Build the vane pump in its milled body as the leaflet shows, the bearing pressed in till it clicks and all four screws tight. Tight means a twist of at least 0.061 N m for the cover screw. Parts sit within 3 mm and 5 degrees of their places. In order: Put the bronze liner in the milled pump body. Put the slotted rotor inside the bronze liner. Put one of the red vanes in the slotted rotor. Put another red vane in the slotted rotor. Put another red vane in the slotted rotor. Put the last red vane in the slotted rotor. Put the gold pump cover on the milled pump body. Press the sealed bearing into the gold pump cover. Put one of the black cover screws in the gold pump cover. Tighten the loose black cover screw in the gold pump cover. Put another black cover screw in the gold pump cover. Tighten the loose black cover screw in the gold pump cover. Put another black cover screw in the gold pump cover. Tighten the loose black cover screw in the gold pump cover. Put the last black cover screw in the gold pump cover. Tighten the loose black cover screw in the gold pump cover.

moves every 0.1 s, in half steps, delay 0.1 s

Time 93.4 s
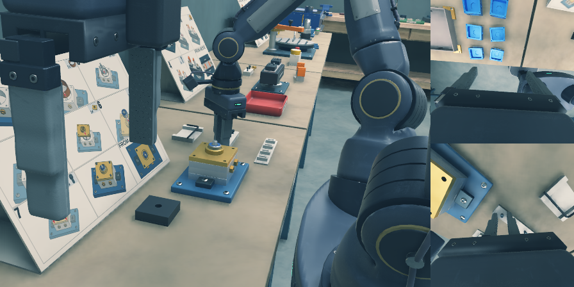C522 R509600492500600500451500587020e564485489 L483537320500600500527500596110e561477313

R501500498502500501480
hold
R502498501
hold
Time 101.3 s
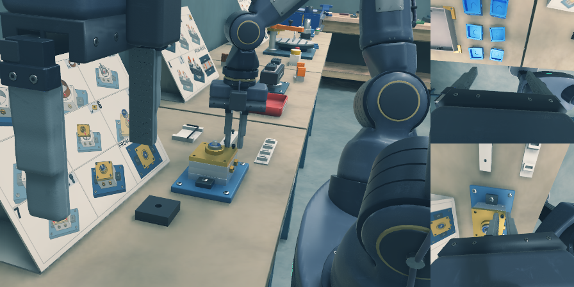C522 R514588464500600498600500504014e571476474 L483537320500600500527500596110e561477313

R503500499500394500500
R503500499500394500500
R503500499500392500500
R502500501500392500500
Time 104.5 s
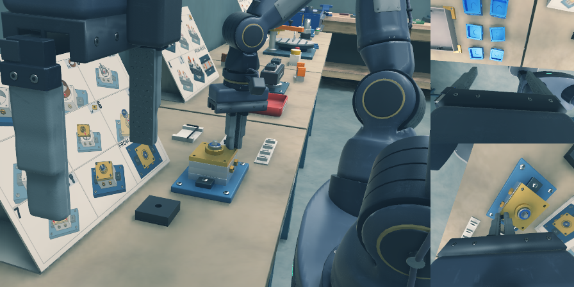C522 R515589464500600502404500471007e571480482 L483537320500600500527500596110e561477313

R501498503502606501500
R502498501502606501500
R502498501500606500500
R502500501500606500500
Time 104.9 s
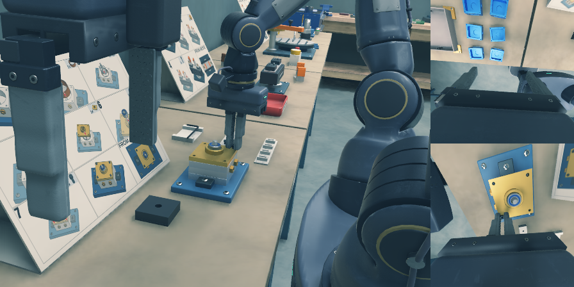C522 R514589464501600502414500550007e570479481 L483537320500600500527500596110e561477313

R502498501500606500500
R502498501500608500500
R503498499500608500500
R503498499500604500500
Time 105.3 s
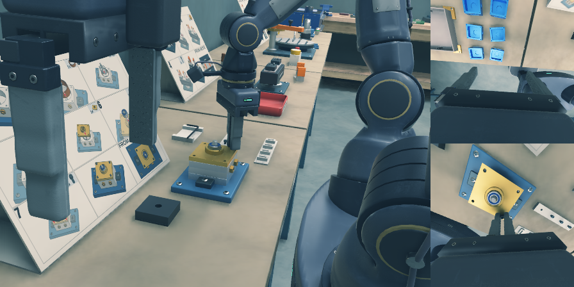C522 R514589464502600500488500599007e570478479 L483537320500600500527500596110e561477313

R501498498500606500500
R501498498500608500500
R501498498500604500500
R501498498500606500500
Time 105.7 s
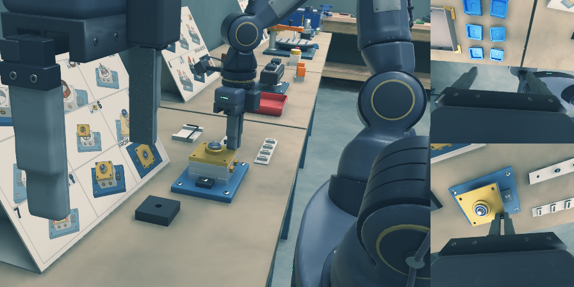C522 R514589464502600499555500584007e570477477 L483537320500600500527500596110e561477313

R501498498500608500500
R499498497500608500500
R499498497500606500500
R499498497499606502500
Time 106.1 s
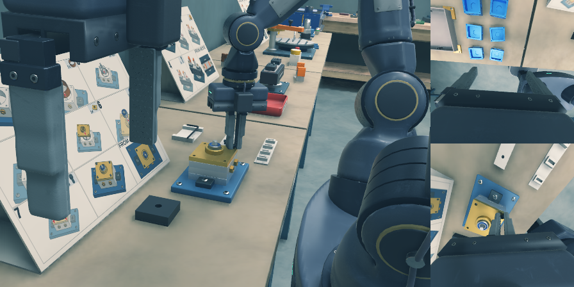C522 R514589464501600498598500518007e570477475 L483537320500600500527500596110e561477313

R499498497499606502500
R499498497499608502500
R499498497499606502500
R499498497500600500515
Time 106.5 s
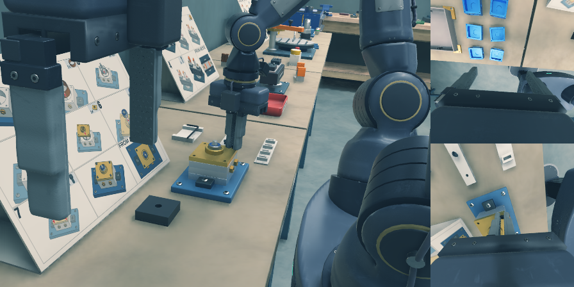C522 R514589464498600498575500433007e571476473 L483537320500600500527500596110e561477313

R499498497500562500507
R499498497499520502500
hold
hold
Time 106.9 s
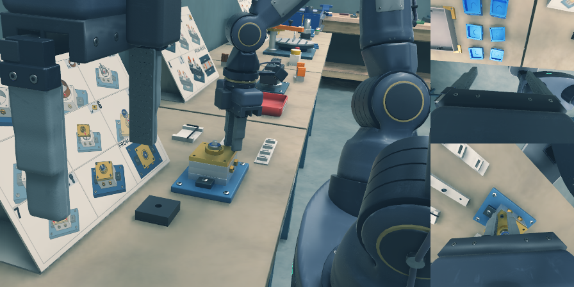C522 R514588463498600499544500410014e571475472 L483537320500600500527500596110e561477313

R502500501
hold
hold
R502498501500456500500
R502498501500410500500e503506514
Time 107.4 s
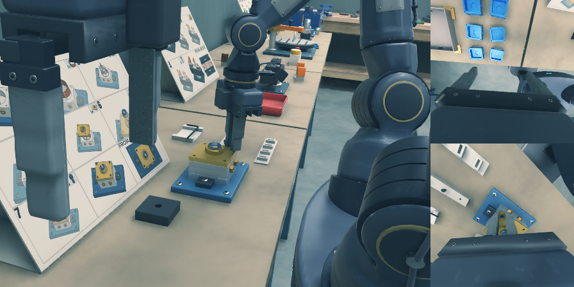C522 R514589464498600499548500412014e571475472 L483537320500600500527500596110e561477313

R502498501500394500500
R502498501500394500500
R503498499500392500500
R504498500500392500500
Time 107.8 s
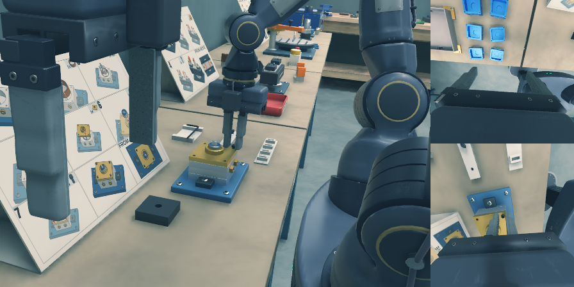C522 R514588464499600498596500473014e571476474 L483537320500600500527500596110e561477313

R504498500500392500500
R502500501499392502500
R503500499499392502500
R503498499500394500500
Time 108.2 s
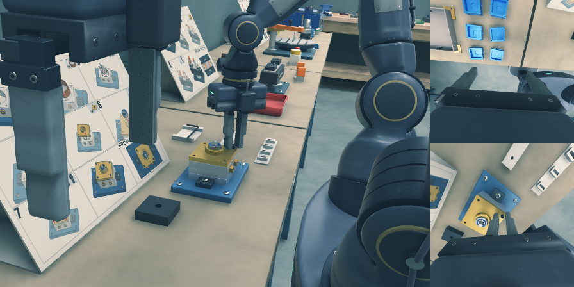C522 R514588464501600497585501552014e571477476 L483537320500600500527500596110e561477313

R503498499500394500500
R502500501500394500500
R502502501500396500500
R502500501500392500500
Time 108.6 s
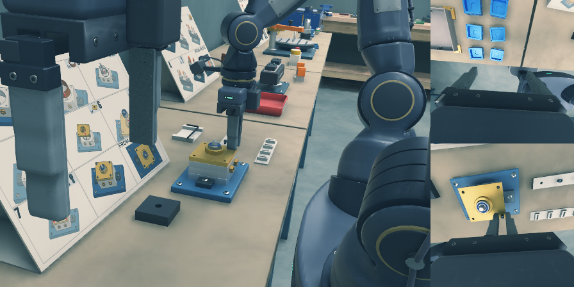C522 R514588463502600499521501598014e570478478 L483537320500600500527500596110e561477313

R502498501500394500500
R502498501500392500500
R502500501502396501500
R503500499500394500500e503504514
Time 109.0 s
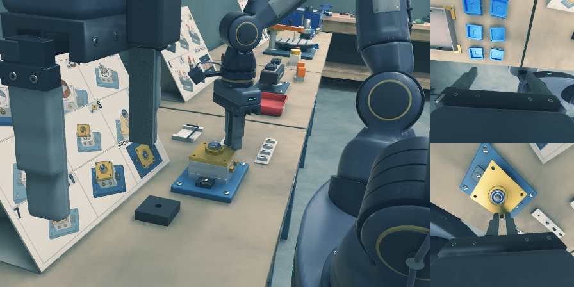C522 R514588464502600501436500577014e570479480 L483537320500600500527500596110e561477313

R502498501500394500500
R501498503500392500500
R501498503500392500500
R502498501500396500500
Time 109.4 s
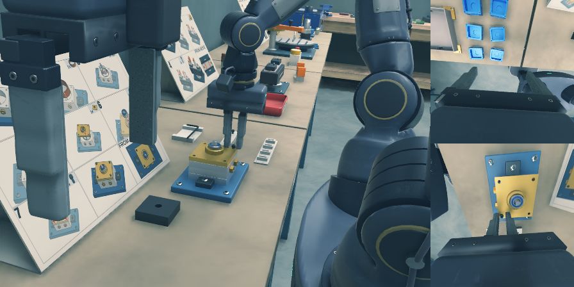C522 R514588464501600503401501516014e571480482 L483537320500600500527500596110e561477313

R502498501499394502500
R500500500499392502500
R500500500500392500500
R503500499500394500500
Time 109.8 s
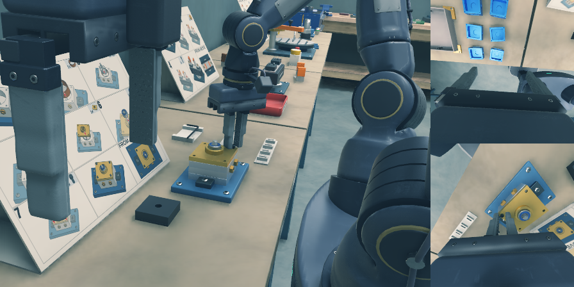C522 R514588464499600502420500440014e572480483 L483537320500600500527500596110e561477313

R503500499500392500500
R503500499500394500486
R503500499500394500500
R503500499500410500500e503510518
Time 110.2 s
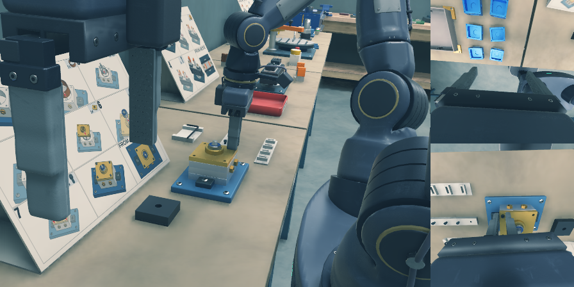C522 R514588464498600501489501401014e573481485 L483537320500600500527500596110e561477313

R503500499500484500500
R502500501500564500500
R502498504500602500500
R501498503500608500500
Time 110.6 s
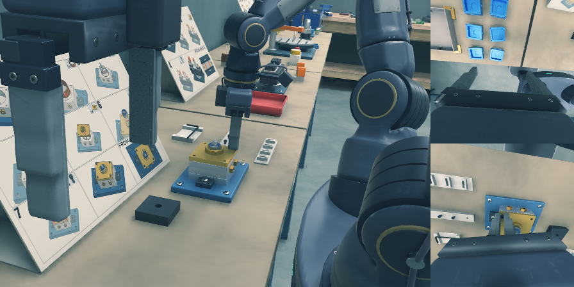C522 R514588464498600501475500403007e573482486 L483537320500600500527500596110e561477313

R501498503502610501500
R501500503502610501500
R501500503502610501500
R501500503500608500500
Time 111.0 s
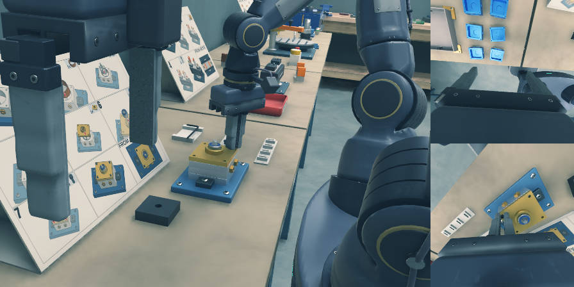C522 R514588464499600502417500444007e572481484 L483537320500600500527500596110e561477313

R501500503500606500500
R502498501500608500500
R502498501502608501500
R502498501502608501500
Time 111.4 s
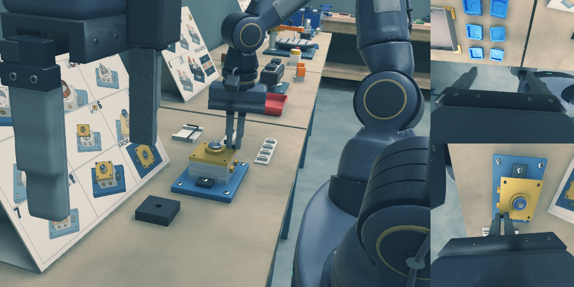C522 R515588464501600502402501522007e571480482 L483537320500600500527500596110e561477313

R502498501500606500500
R503498499500608500500
R501498498500608500500
R501498498500606500500
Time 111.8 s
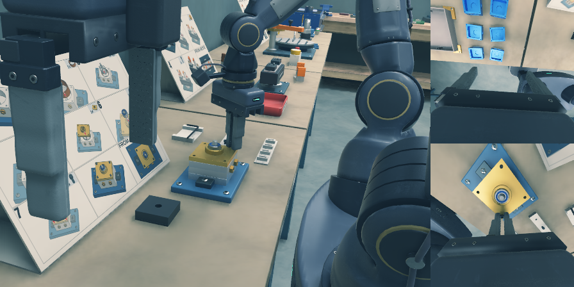C522 R515589464502600501449500586007e570479480 L483537320500600500527500596110e561477313

R501498498500606500500
R501498498500606500500
R501498498500604500500
R502498501500606500500
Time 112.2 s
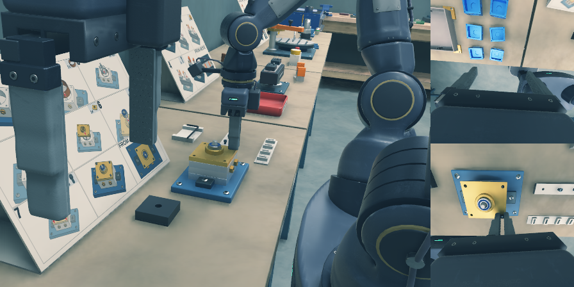C522 R514589464503600499527500596007e570478478 L483537320500600500527500596110e561477313

R502498501500606500500
R500498500500608500500
R500498500500608500500e505498499
R500498500502608501500
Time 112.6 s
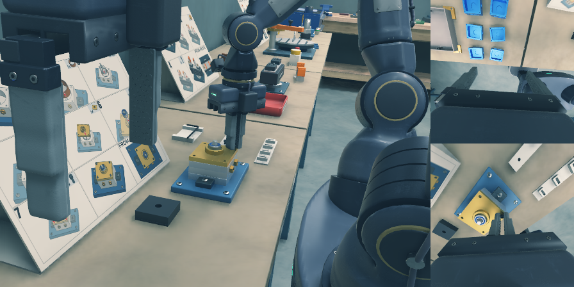C522 R514589464501600497588500547007e570477476 L483537320500600500527500596110e561477313

R500498500502608501500
R499498502500606500500
R499498502500608500500
R499498502502608501500
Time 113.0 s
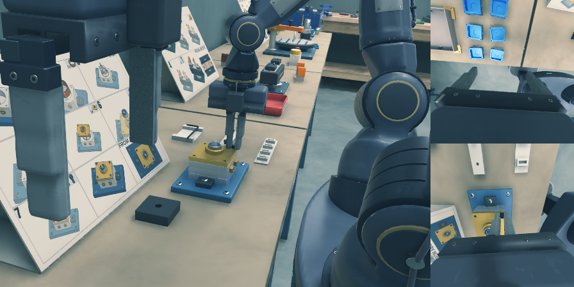C522 R514589464500600497595500468007e571477475 L483537320500600500527500596110e561477313

R499498502502606501500
R501498503501600503514
R502498501501562503507
R502498501500520500500
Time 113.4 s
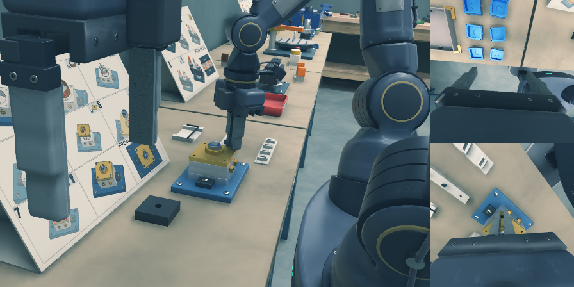C522 R514589464498600499548500412007e571476473 L483537320500600500527500596110e561477313

R502498501500504500500
hold
hold
hold
hold
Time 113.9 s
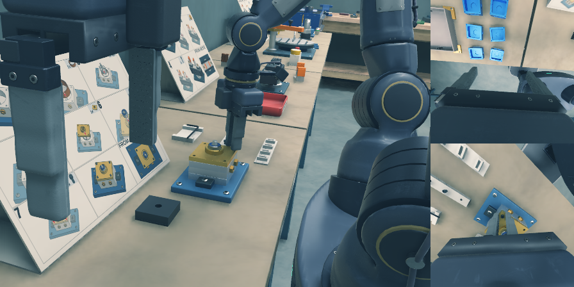C522 R514588464498600499544500410014e571476473 L483537320500600500527500596110e561477313

hold
R502498501500454500500
R502498501500408500500
R503500499500392500500
R504500498500394500500
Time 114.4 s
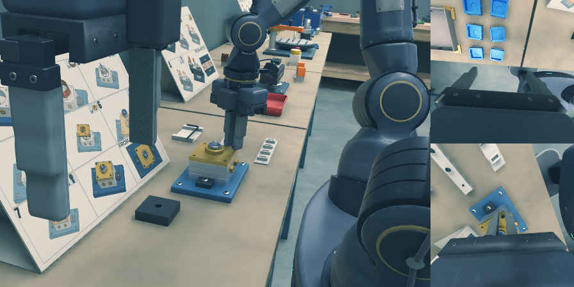C522 R514588464498600498578500437014e572476473 L483537320500600500527500596110e561477313

R503500499500392500500
R503500499500394500500
R503500499500394500500
R502498501500394500500
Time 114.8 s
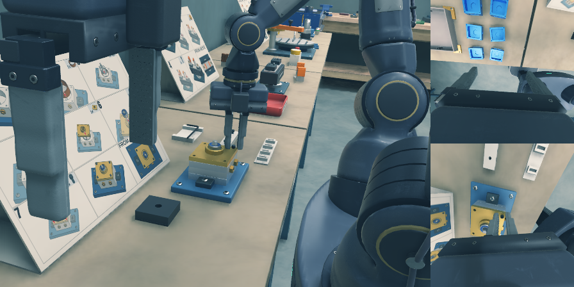C522 R514589464500600498597500523014e571477475 L483537320500600500527500596110e561477313

R502498501500392500500
R503500499500392500500
R501500498500394500500
R500500500500394500500
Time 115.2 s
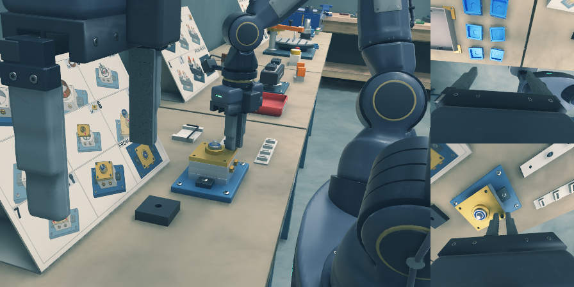C522 R514589463502600498558500581014e571477477 L483537320500600500527500596110e561477313

R501500503500394500500e498508515
R501498503500392500500
R503498502500394500500
R502498501500392500500
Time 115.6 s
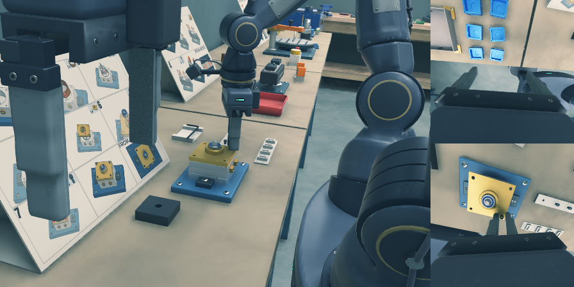C522 R514588464502600500481500598014e570479479 L483537320500600500527500596110e561477313

R502500501500394500500
R502500501500392500500
R503500499500392500500
R503498499500392500500
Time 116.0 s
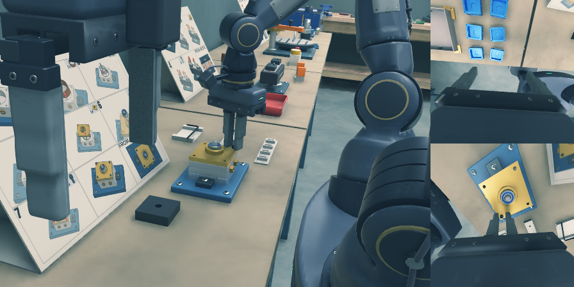C522 R514589464502600502416501554014e570479481 L483537320500600500527500596110e561477313

R502498501500394500500
R500498500500394500500
R500498500500392500500
R502498501499394502500
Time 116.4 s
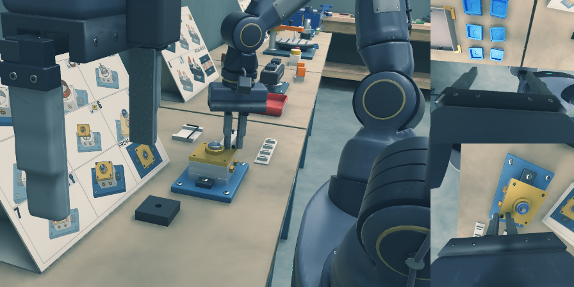C522 R514588464500600503403501476014e571480482 L483537320500600500527500596110e561477313

R502500501499392502500
R502500501500394500500
R501498498500392500500e504508516
R501498498500394500486
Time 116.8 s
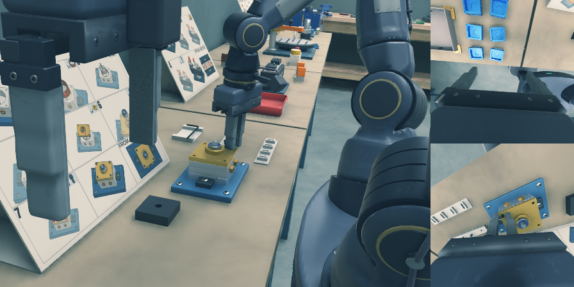C522 R514588464498600502450501413014e572481484 L483537320500600500527500596110e561477313

R503500499500392500500
R503500499500408500500
R503498499500486500500
R503498499500566500500
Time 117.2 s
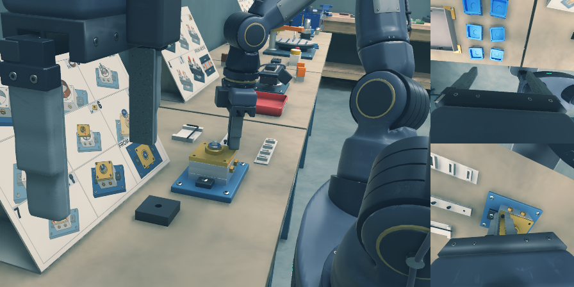C522 R514588464498600500511500401007e573482487 L483537320500600500527500596110e561477313

R501500503500600500500
R501500503500606500500
R501500503502608501500
R501500503502606501500
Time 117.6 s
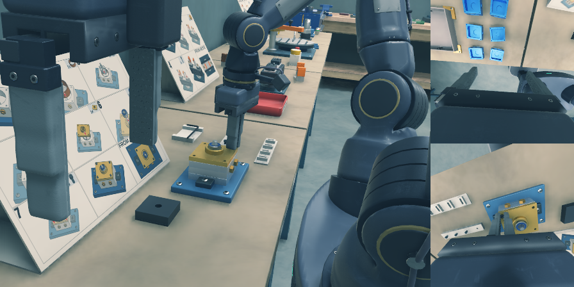C522 R514588464499600502438500422007e572481484 L483537320500600500527500596110e561477313

R501500503502606501500
R501500503500606500500
R502500501500608500500
R502498501502606501500
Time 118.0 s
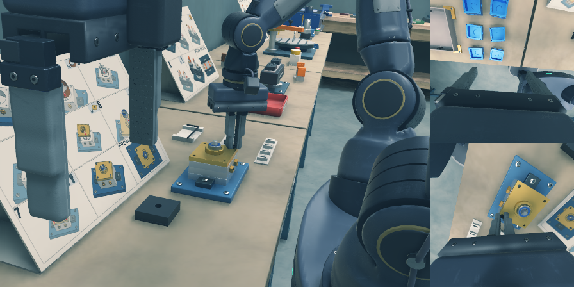C522 R515588464500600502402501482007e571480483 L483537320500600500527500596110e561477313

R500498500502606501500
R501498498500606500500
R501498498500606500500
R501498498500606500500
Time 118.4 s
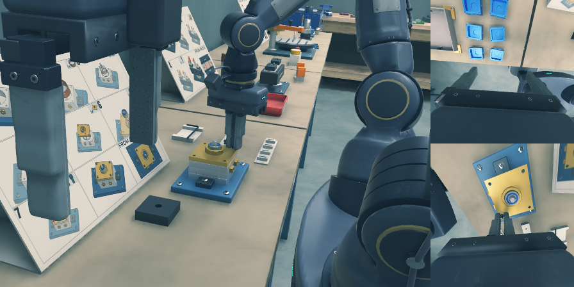C522 R515588464502600502419501558007e570479481 L483537320500600500527500596110e561477313

R500498500499610502500
R500498500501606503500
R500498500502608501500
R500498500500608500500e503498499
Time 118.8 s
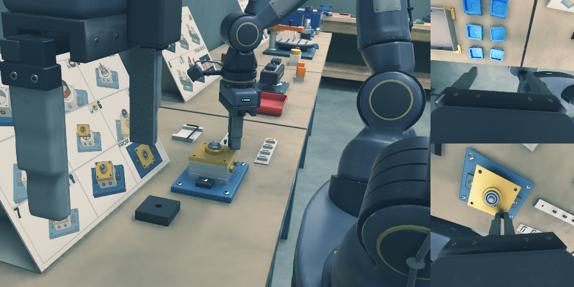C522 R515588464503600500486500599007e570478479 L483537320500600500527500596110e561477313

R500498500500608500500
R500498500500606500500
R500498500502606501500
R500498500502608501500
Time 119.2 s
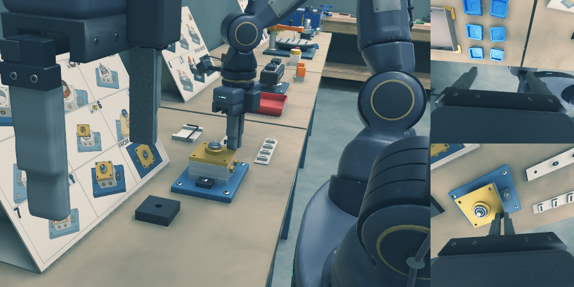C522 R515589463502600498563500578007e570478478 L483537320500600500527500596110e561477313

R500498500499608502500
R502498501499606502500
R502498501500606500500
R502496501500606500500
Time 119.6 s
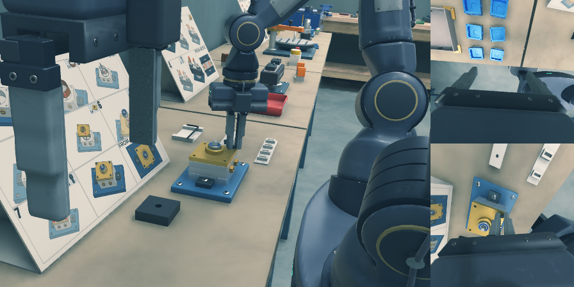C522 R514589463500600497600500497007e571477475 L483537320500600500527500596110e561477313

R501496503500604500500
R501498503500606500500
R501498503503606499500
R503498502503600499514
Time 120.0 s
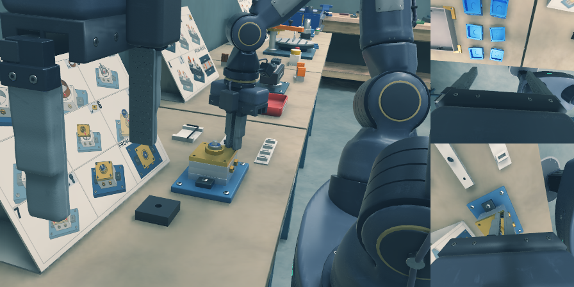C522 R514589464498600498575500434007e571476474 L483537320500600500527500596110e561477313

R503498502500564500508
hold
hold
hold
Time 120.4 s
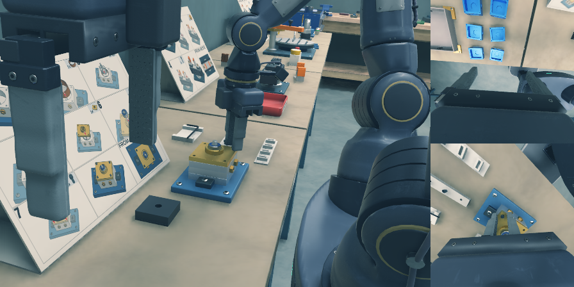C522 R514588464498600499544500410021e572475472 L483537320500600500527500596110e561477313

R501498498500500500500
hold
hold
R502500501
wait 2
R503498499500456500500
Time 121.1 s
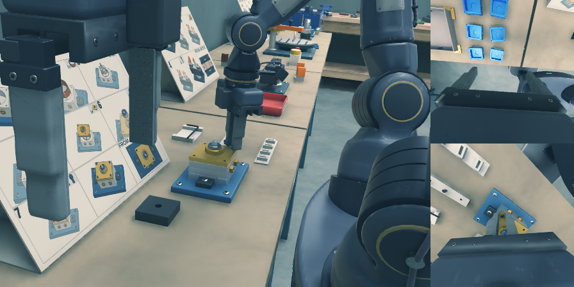C522 R514588464498600499544500410015e571475472 L483537320500600500527500596110e561477313

R503500499500410500500
R501500498500394500500
R501500498500392500500
R502498501500394500500
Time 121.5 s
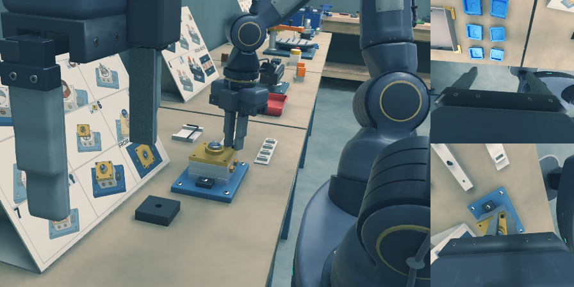C522 R514588464499600498584500446015e571476474 L483537320500600500527500596110e561477313

R503498502499394502500
R503500499499394502500
R503500499500396500500
R502500501500394500500e498506515
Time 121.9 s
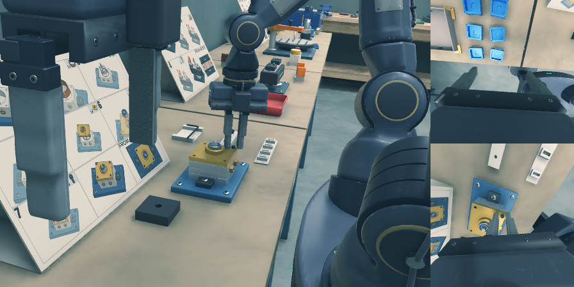C522 R514588464500600497597501524015e571477475 L483537320500600500527500596110e561477313

R503500502500394500500
R503500502500394500500
R503500499500396500500
R500498500500394500500
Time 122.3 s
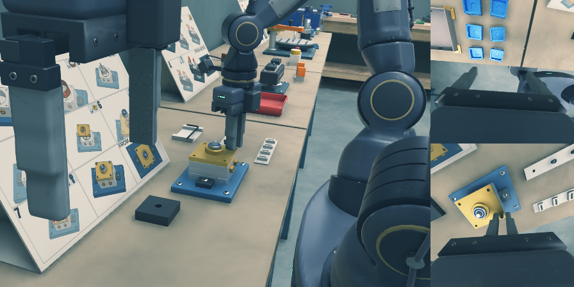C522 R514589464502600498541501591015e570478478 L483537320500600500527500596110e561477313

R502498501500394500500
R502498501500394500500
R503498499500392500500
R503498499500392500500
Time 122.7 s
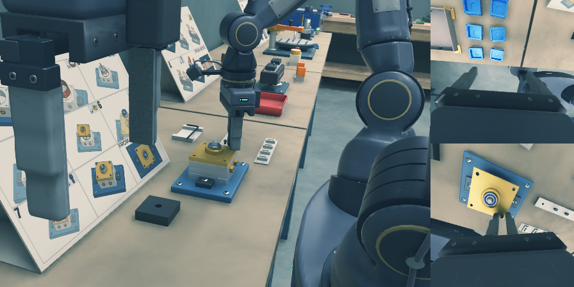C522 R514588464503600500462501593015e570479480 L483537320500600500527500596110e561477313

R502500501500392500500
R502498501500394500500
R500498500499392502500
R500498500499392502500
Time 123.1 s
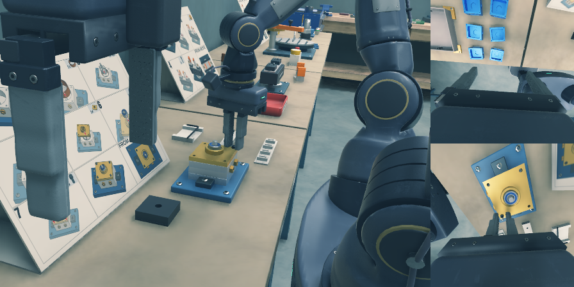C522 R515588464502600502411501545015e570479481 L483537320500600500527500596110e561477313

R502498501500396500500
R502500501500392500500
R501502498500394500500e505508515
R501500498500392500500
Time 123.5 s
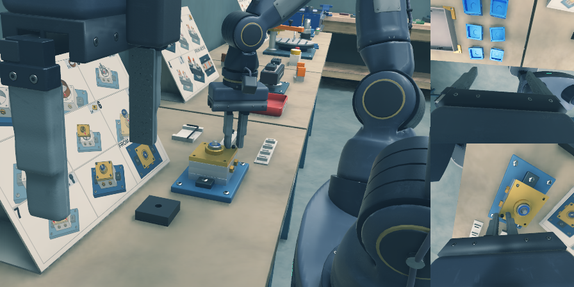C522 R514588464500600502406501467015e571480483 L483537320500600500527500596110e561477313

R502500501500394500500
R502500501499396502500
R503498499499394502485
R501498498500392500500
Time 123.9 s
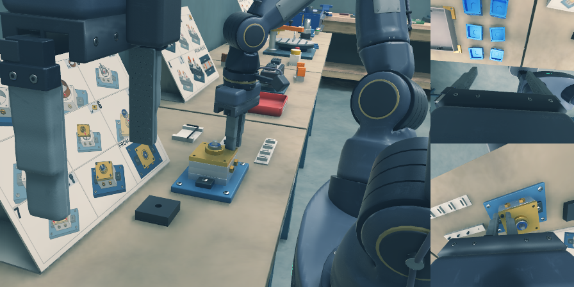C522 R514588464498600501469500405015e573482486 L483537320500600500527500596110e561478313

R501500498500408500500
R501500498500486500500
R503500499500564500500
R503498499500600500500
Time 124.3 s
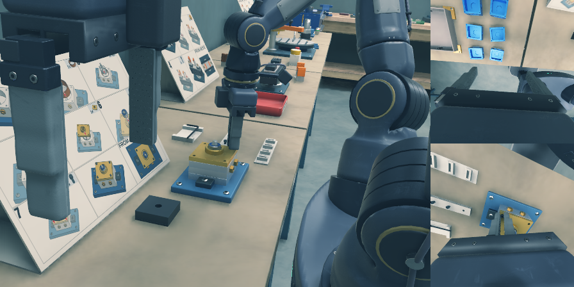C522 R514588464498600500511500401008e573482487 L483537320500600500527500596110e561478313

R503498499500606500500
R503498499500610500500
R504500500500610500500
R504500500500608500500
